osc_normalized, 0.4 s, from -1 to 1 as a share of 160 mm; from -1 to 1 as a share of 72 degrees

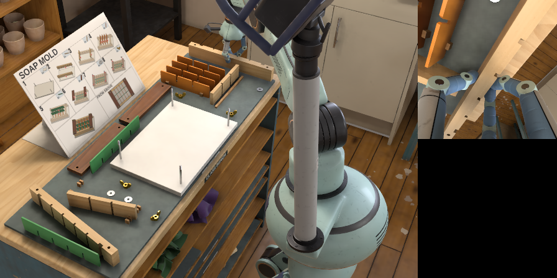R 456 -478 62, 1 0 -100, 1 -100 0, 13, tips 0 -23 146, 5 9 142, -6 9 142. Base. Camera -285 1069 1168, 35 -66 -66, -88 -48 1

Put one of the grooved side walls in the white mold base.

[0.003, -0.001, 0.083, 0.000, 0.000, 0.000, 1.00, 0.000, -0.011, 0.006, 0.028, 0.000, 0.020, -0.021, 0.001, 0.014, 0.000, 0.000, 0.000]
